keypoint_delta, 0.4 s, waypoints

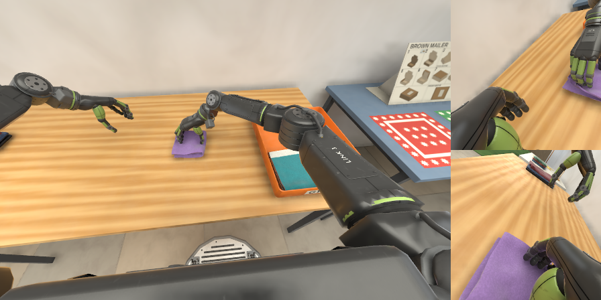R -151 498 438, -10 99 -8, -99 -10 2, 73, tips 15 0 124, 21 89 126, 4 89 125, -13 89 121, -27 89 109. L -399 393 441, 23 97 -6, -44 5 -90, 62, tips 15 -9 125, 21 -85 126, 4 -85 125, -13 -86 122, -27 -84 110. Base. Head -5 52. Camera 526, 0 79 62, 100 0 0

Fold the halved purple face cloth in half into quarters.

R494502499518501502489500503t500492500i500505500m500509500r500505500l500506498 L500500500t500500500i500500500m500500500r500500500l499496498 B500500500
